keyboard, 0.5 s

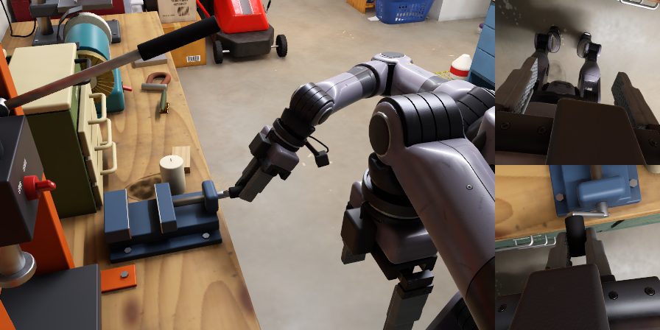R -3 563 683, -56 82 -14, -25 -1 97, 22. L 144 416 333, 0 100 0, -26 0 97, 94. Camera 660, 0 59 80, 100 0 0

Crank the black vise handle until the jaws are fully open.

R> a1 f74 w8 x2
